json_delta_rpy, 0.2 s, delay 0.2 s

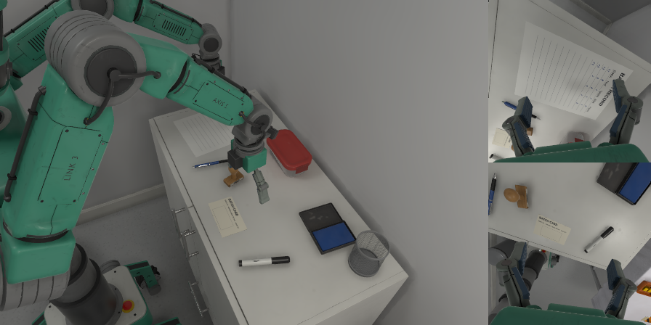R 492 -237 1017, 0 0 -100, 0 -100 0, 116. L 650 213 934, -1 0 -100, 86 50 -1, 116. Base. Camera 161 -704 1709, 38 56 -73, 83 -56 1

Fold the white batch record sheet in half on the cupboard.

{"left": {"position": {"x": 1.9, "y": 0.0, "z": -18.9}, "rotation": {"roll": 0.1, "pitch": 0.2, "yaw": -7.8}}}
